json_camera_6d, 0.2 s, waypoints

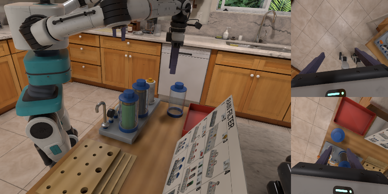R 124 -132 857, -7 88 47, -6 47 -88, 62. L -182 -407 1252, -5 88 47, 54 42 -73, 128. Base. Camera 536, 5 -88 -47
{"right": {"position": [0.124, -0.132, 0.857], "rotation": [0.996, 0.091, -0.021, -0.061, 0.471, -0.880], "gripper": 0.062}, "left": {"position": [-0.182, -0.407, 1.252], "rotation": [0.842, -0.217, 0.495, 0.538, 0.421, -0.730], "gripper": 0.128}, "base": [0.000, 0.000, 0.000]}

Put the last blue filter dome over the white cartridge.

{"right": {"position": [0.155, -0.112, 0.879], "rotation": [0.994, 0.010, 0.105, 0.088, 0.478, -0.874], "gripper": 0.062}, "left": {"position": [-0.182, -0.407, 1.252], "rotation": [0.841, -0.216, 0.495, 0.538, 0.420, -0.731], "gripper": 0.128}, "base": [0.000, 0.000, 0.000]}
